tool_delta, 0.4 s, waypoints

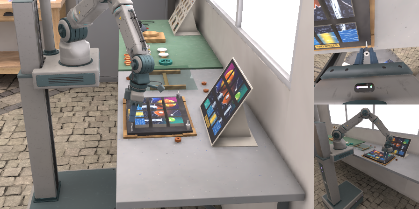R -99 743 1515, -21 98 -1, 8 0 -100, 17. Base. Camera 822, 0 41 91, 100 0 0

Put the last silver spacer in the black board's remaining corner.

R501499503500500502493 B500500500
